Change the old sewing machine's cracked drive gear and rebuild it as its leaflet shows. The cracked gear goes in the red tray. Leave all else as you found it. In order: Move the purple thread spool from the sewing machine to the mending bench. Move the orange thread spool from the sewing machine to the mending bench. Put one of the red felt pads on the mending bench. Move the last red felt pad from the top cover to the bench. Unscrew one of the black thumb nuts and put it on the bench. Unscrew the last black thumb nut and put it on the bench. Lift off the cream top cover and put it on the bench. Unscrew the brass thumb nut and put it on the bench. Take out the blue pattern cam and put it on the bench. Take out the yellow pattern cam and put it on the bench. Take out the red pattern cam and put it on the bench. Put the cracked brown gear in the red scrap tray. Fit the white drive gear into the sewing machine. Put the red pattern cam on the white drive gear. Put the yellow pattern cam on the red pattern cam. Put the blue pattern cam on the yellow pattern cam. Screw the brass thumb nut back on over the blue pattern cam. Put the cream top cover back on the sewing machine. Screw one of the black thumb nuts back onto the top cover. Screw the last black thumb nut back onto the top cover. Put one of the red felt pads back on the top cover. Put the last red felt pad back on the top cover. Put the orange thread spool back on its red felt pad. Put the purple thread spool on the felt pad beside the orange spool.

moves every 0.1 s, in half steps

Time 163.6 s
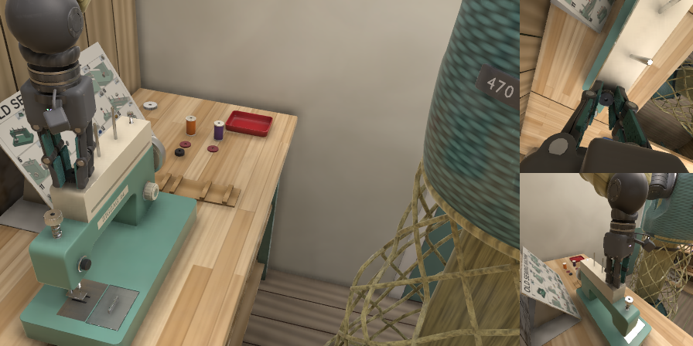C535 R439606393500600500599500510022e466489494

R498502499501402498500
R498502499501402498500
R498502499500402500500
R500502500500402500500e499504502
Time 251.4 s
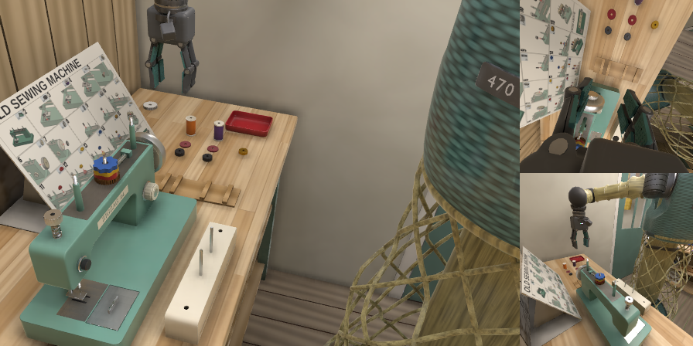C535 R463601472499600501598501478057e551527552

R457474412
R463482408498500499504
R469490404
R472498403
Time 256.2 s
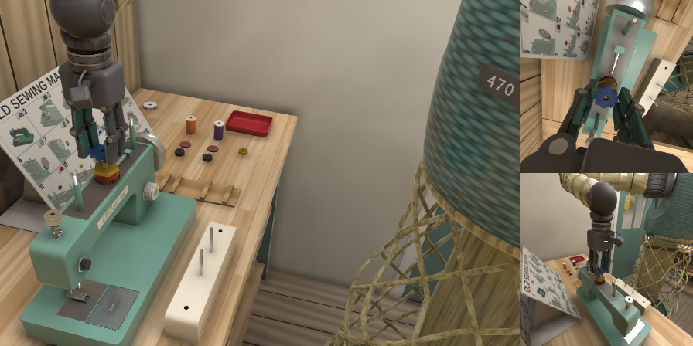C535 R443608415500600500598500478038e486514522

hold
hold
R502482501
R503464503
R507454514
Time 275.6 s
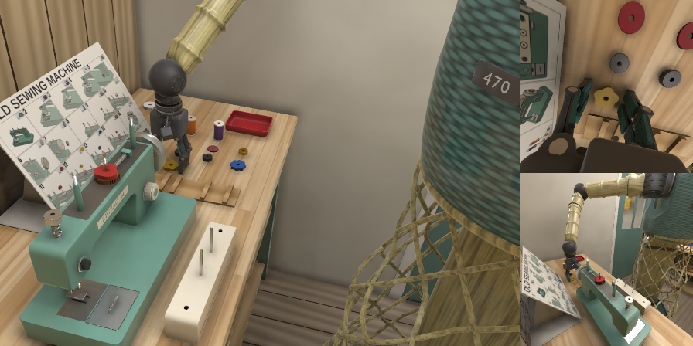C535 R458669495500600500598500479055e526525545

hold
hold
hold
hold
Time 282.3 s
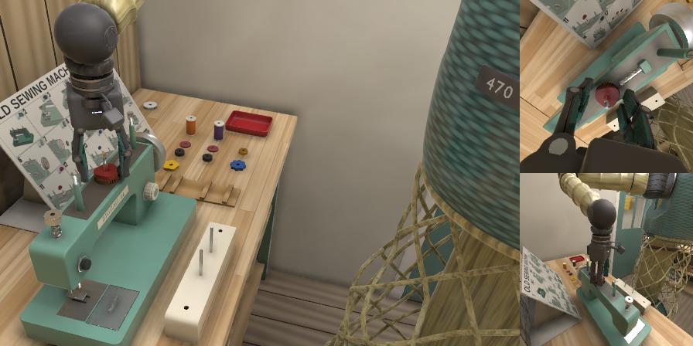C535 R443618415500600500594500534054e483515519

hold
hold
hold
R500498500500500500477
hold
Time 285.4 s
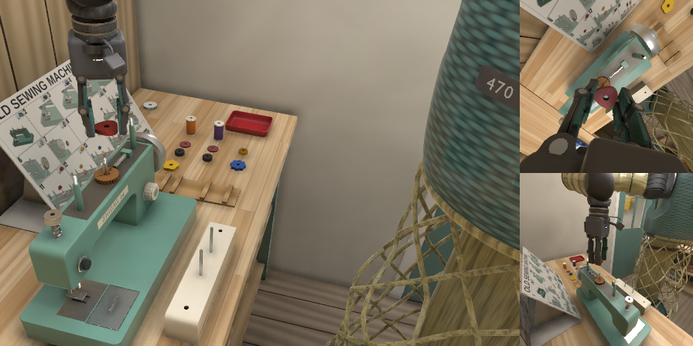C535 R445598422499600500596501529038e495514529

R527500584501526498500e586524555
R527502588500526500500
R530502592500526500500
R530502592502528501500
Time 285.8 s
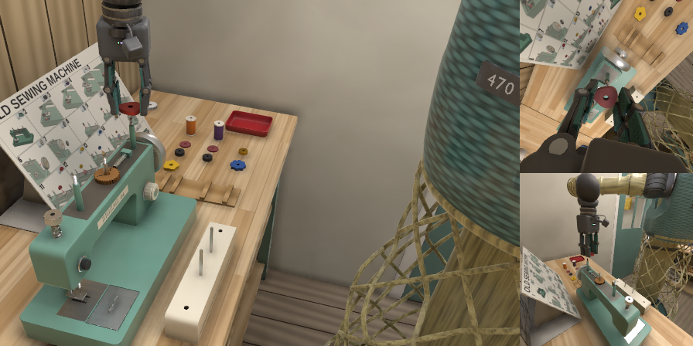C535 R451599442500600499600500509038e516521541

R530500593503528499500
R530502593503526499500
R531512590500528500500
R533526584500528500500e594516522
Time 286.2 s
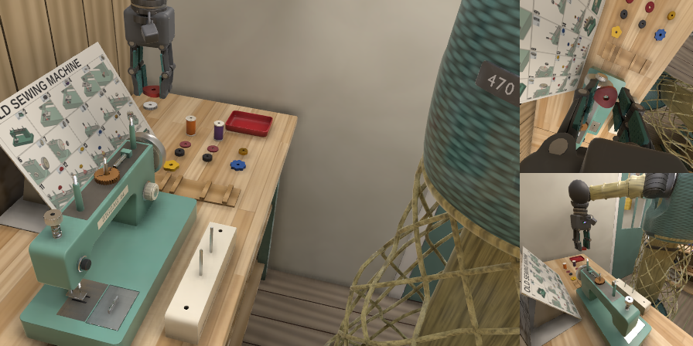C535 R457600463500600499599500487038e540528549

R536542577503518499500
R537558569503510499500
R536570555
R539582543
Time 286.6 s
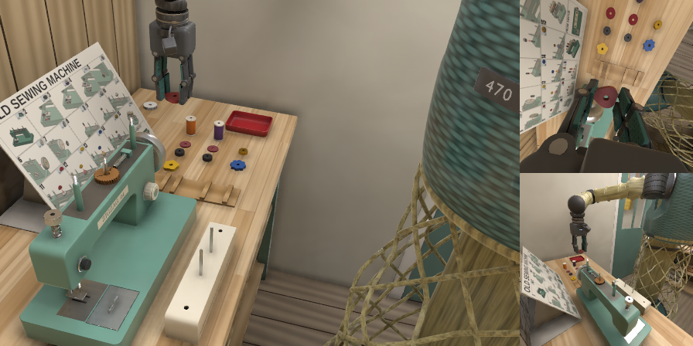C535 R465612478500600500598500478038e556529552

R536584534
R536584529
R534582528
R532576528
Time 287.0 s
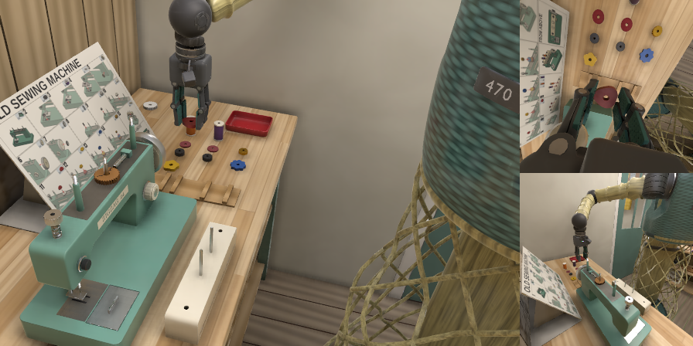C535 R473632485500600500598500478038e562529553

R529572524
R522568520
R516560513e496508499
R513554510
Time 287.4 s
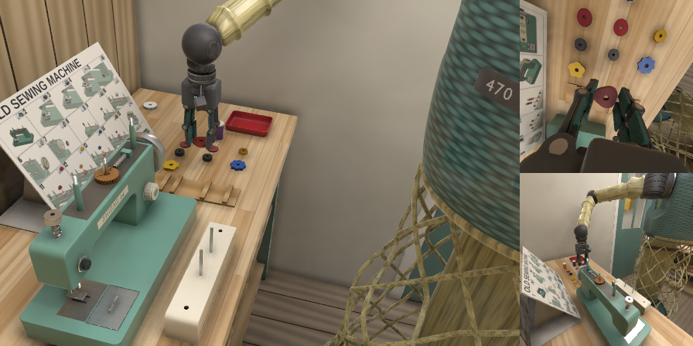C535 R478647490500600500598500478038e562530553

R509552504
R506554500
R501552496
R499548497
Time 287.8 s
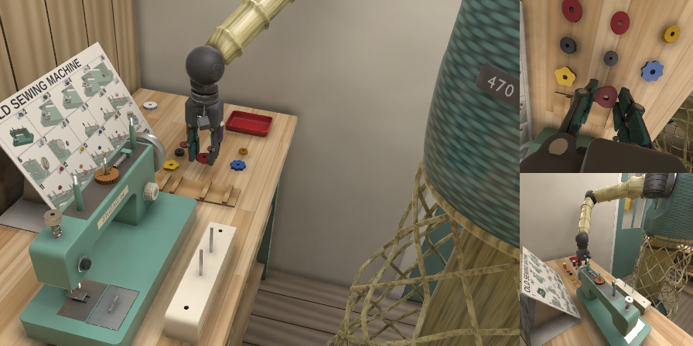C535 R479660491500600500598500478038e555531552

R499538497
R500528500
R501514498
hold
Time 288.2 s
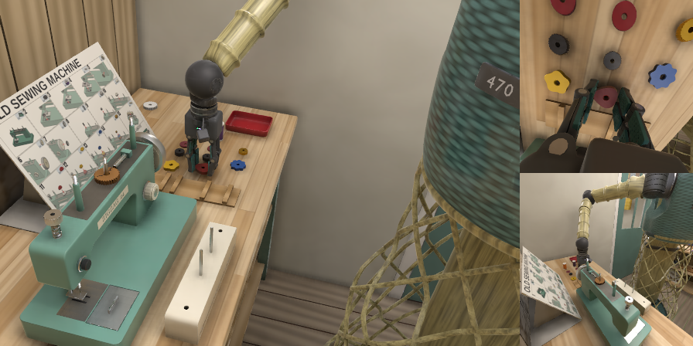C535 R479666491500600500598500478038e549532551

hold
R501502498
R501506498
R500506500
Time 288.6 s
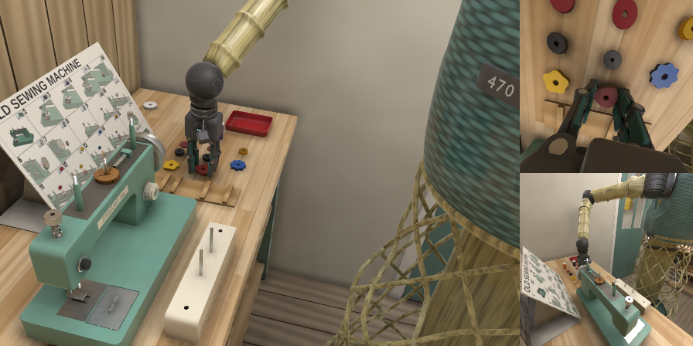C535 R479667490500600500598500478038e548532551

R499508502e501506498
R500508500
R500506500
hold
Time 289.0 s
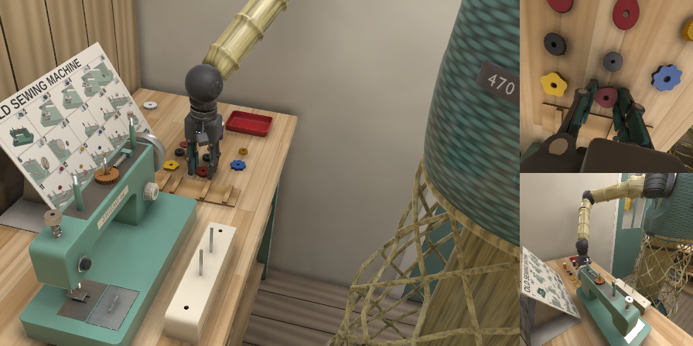C535 R479669491500600500598500478038e548533550

hold
R500500500499500502516
hold
R501500498
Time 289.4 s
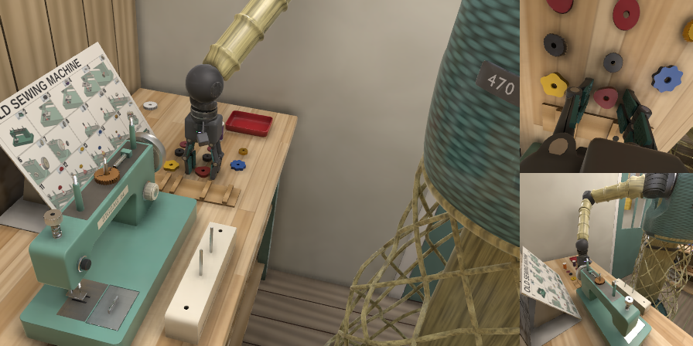C535 R479669491500600500598500478054e548533550

hold
hold
hold
R501480498
R501462498
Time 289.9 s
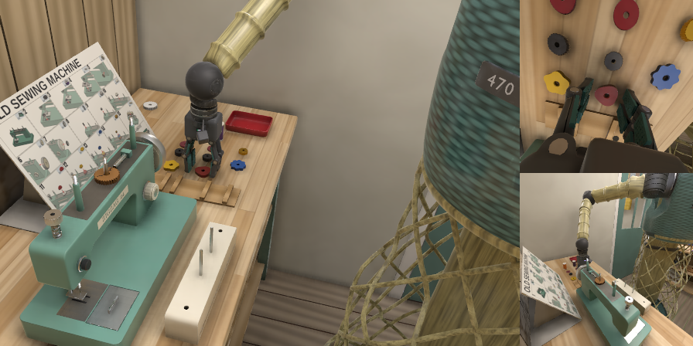C535 R479666491499600500598500478054e550532551

R503450499
R504444501
R501438498
R497436497
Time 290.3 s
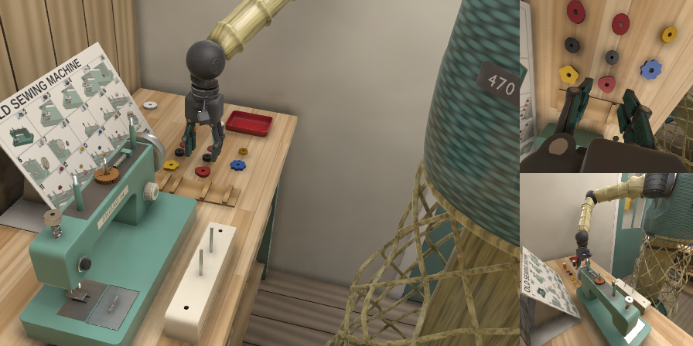C535 R479653491499600500598501478054e559531552

R491436494
R487434489
R481428482e510500502
R474422474501500498504
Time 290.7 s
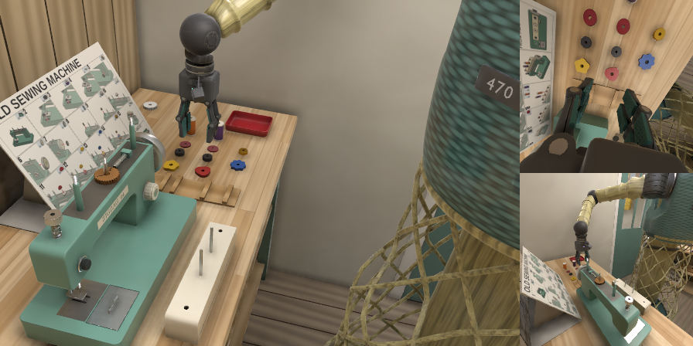C535 R475638488499600500598501478054e563529553

R469418470
R466414467
R465412464
R463410462
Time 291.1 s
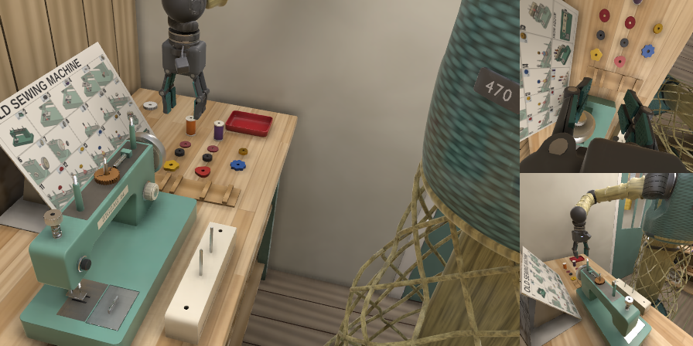C535 R468619481500600500598500478058e560529553

R463416457
R462426449
R463436436500500500503
R463446425500500500503
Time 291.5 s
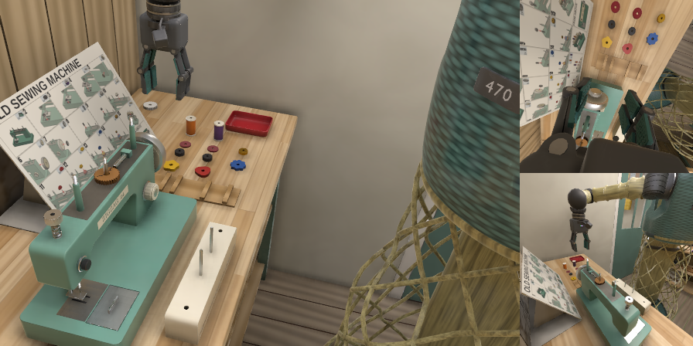C535 R460603468499600500598500478061e549529551

R467460416500500500496
R470474408
R473488405e394468469
R473496405
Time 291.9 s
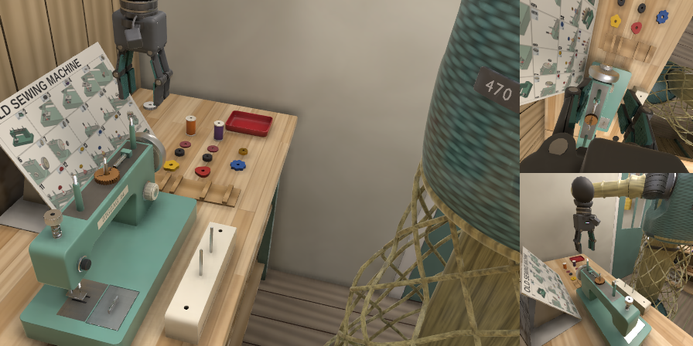C535 R453599449500600500598500478057e527524546

R475500406
R475500406e399470451
R475498411
R477498418
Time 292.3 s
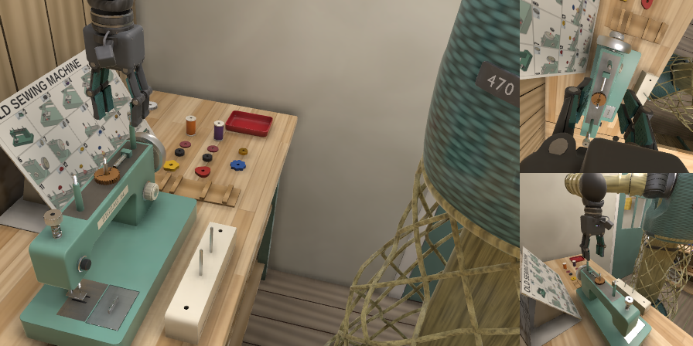C535 R448599428500600500598500478057e504517535

R481502428
R484506438e436478455
R487518456
R491528473
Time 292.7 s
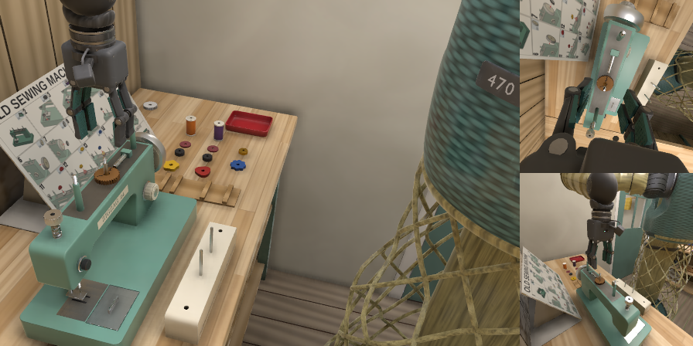C535 R444602417500600500598500478057e490513525

R498538488
R499540497
R499542502
R499538502
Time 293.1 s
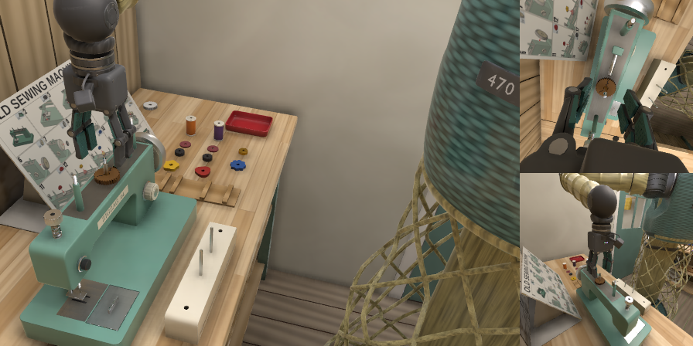C535 R444611416500600500598500478057e486514522

R500532500
R501526498
hold
R501502498
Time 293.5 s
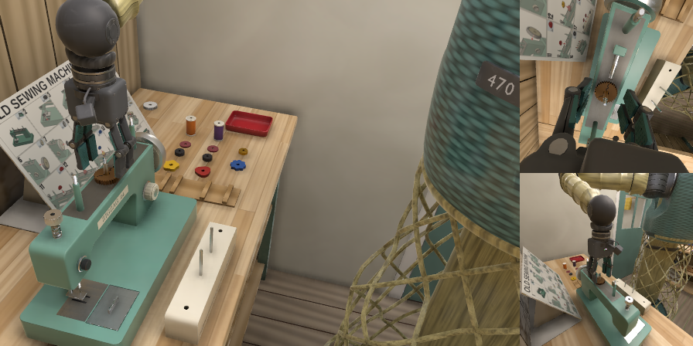C535 R444616416500600500598500478057e485514520

hold
hold
R500506500
R498514499500500500503
R499518497500500500503
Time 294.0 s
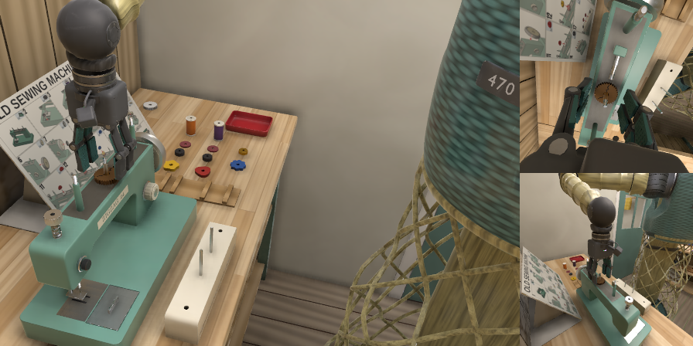C535 R444617416500600500598500478059e484514520

R501518496500498500496
R503516499
R501512498
R501506498
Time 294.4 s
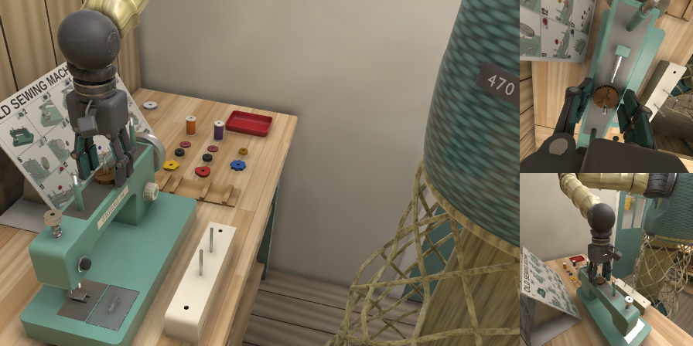C535 R443621416500600500598500479055e483515519

hold
hold
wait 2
R501500498500500500477
hold
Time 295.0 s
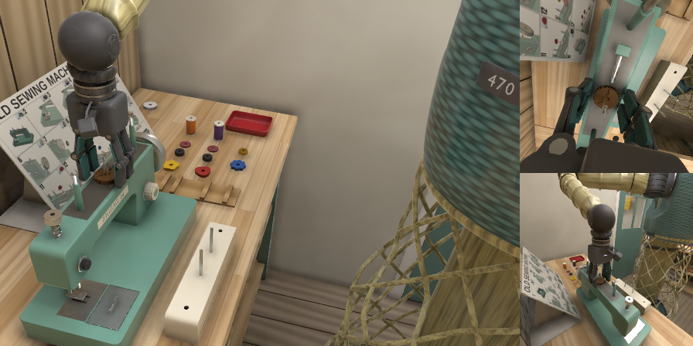C535 R443621415500600500598500479050e483515519

hold
hold
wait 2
R501494498
R501490498
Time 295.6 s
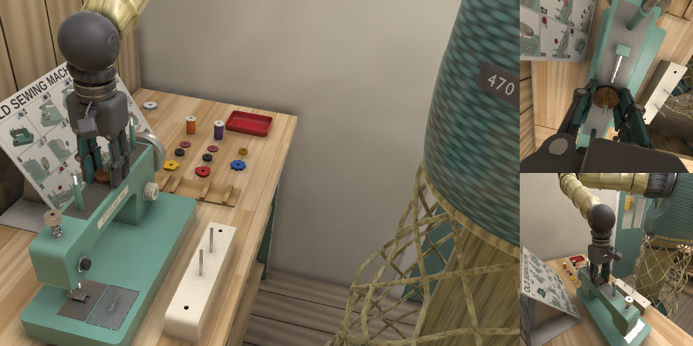C535 R443621415500600500598500479040e483515519

R501490498
R503490499
R502490501
R500490500
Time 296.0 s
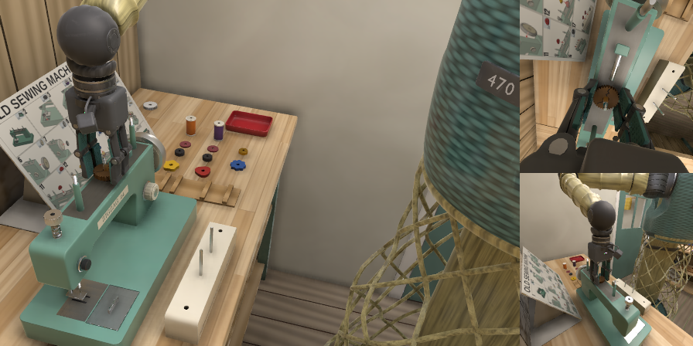C535 R443619416500600500598500479039e484515519

hold
hold
hold
R503488499
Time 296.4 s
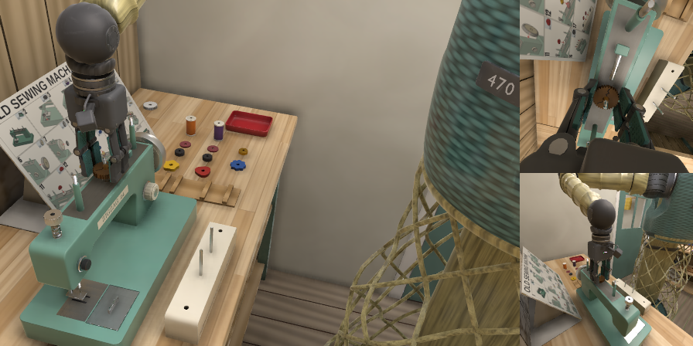C535 R443618415500600500598500479039e484514519

R503478499
R500474500
R500474500
R500474500
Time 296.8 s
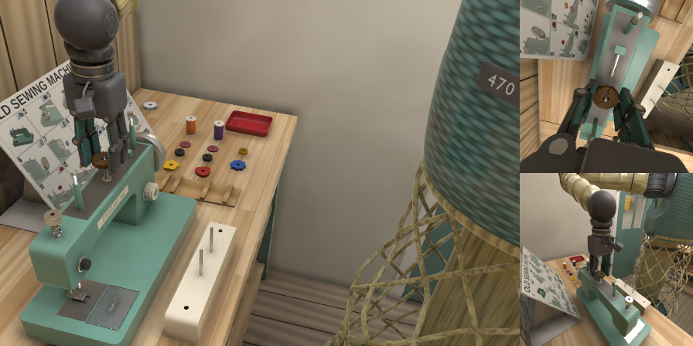C535 R444612416500600500598500479039e485514521

R501472498
R501472496
R501472496
R503468499
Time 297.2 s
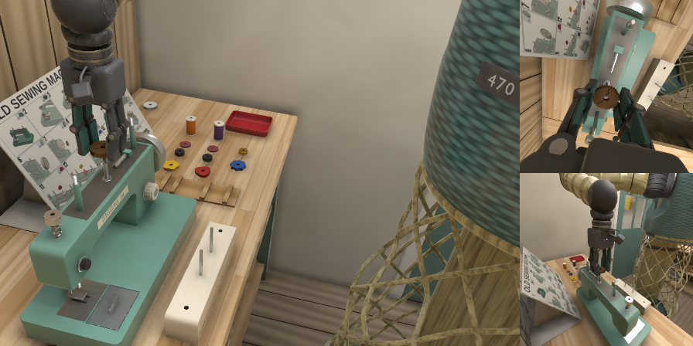C535 R444606415500600500598500479039e486513522

R506460502
R507456516
R511460532
R517476556
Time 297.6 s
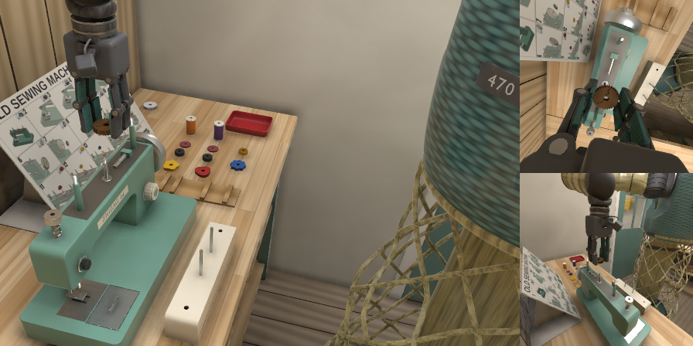C535 R445597421499600499598501479039e492513527

R524494576
R526500586
R529502591
R529502591503500499500
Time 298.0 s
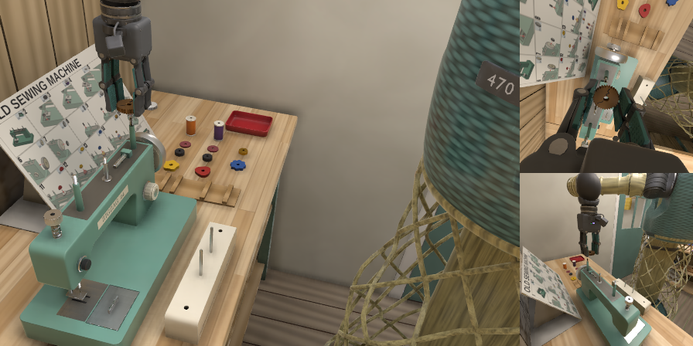C535 R451598440500600499598500479039e512520539

R529500591e600526542
R531502590
R534504593
R532506592
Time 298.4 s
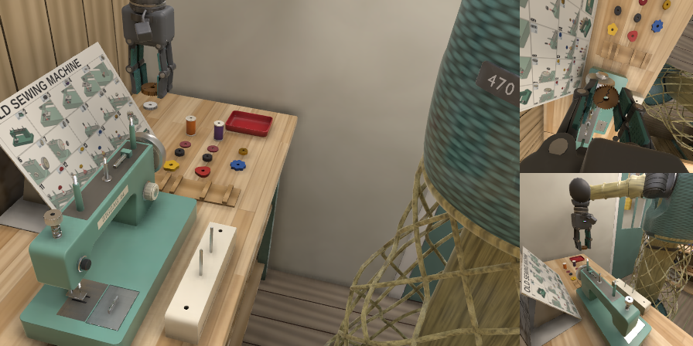C535 R457598461500600500598500479039e536527548

R535512591
R537518586
R539524582
R540528583
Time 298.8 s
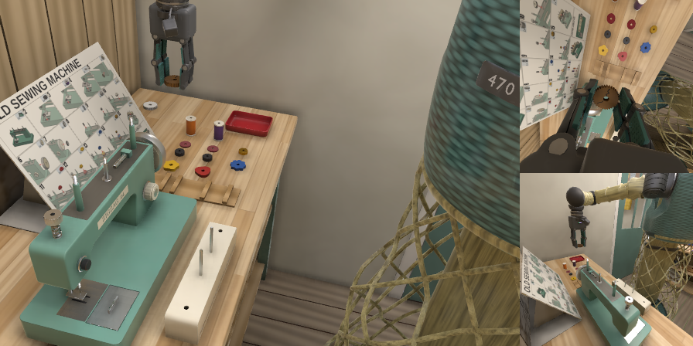C535 R465603481500600500598500479039e559531552

R543532582
R544534580
R545534576
R548534575
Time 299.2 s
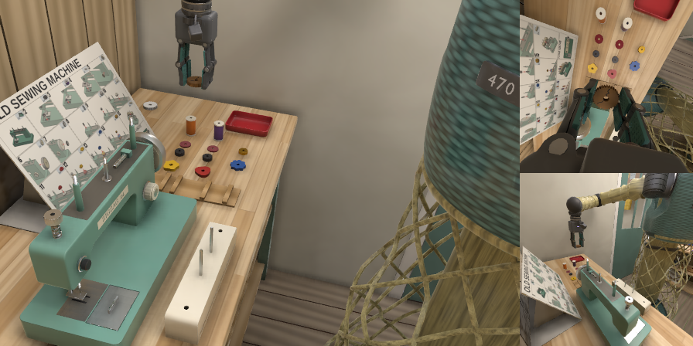C535 R475611499500600500598500479039e579533552

R548536575
R544536573
R542534574
R543534577
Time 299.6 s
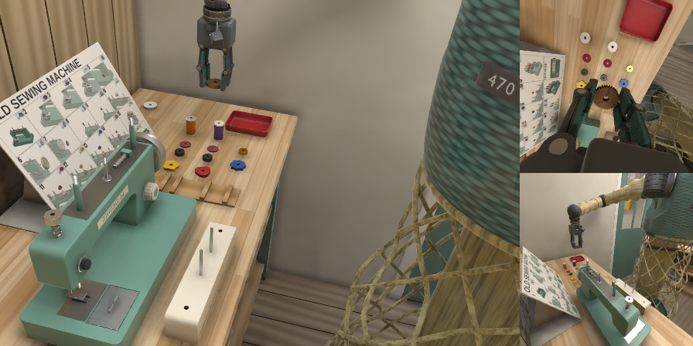C535 R485619516500600500598500479039e595533551

R547536577
R548536575
R545536576
R545536576e537474493
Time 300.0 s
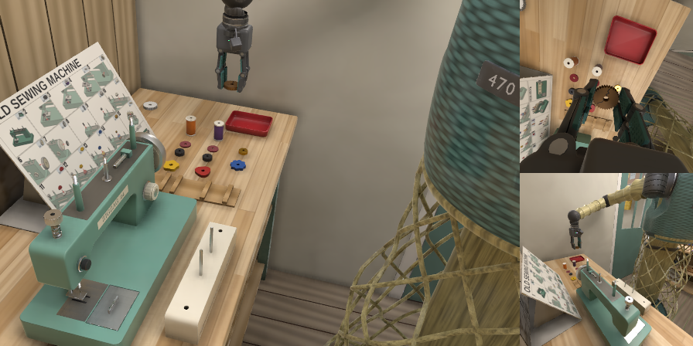C535 R495627533500600500598500479039e607532548

R548538575e522448500
R549536573e507430503
R546534570e504446501
R536538555e490454504
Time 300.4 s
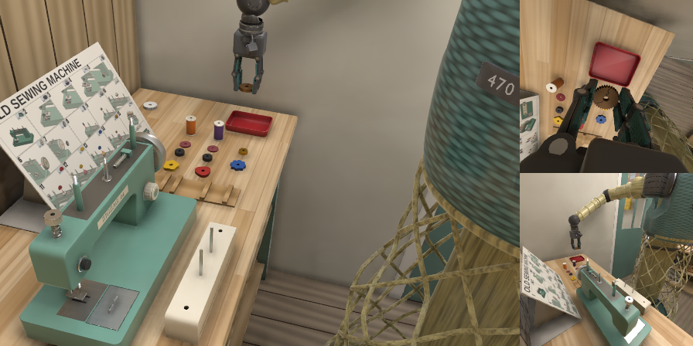C535 R505636549500600500598500479039e609520548

R527542541e483472506
R516544526
R509546514
R507548509
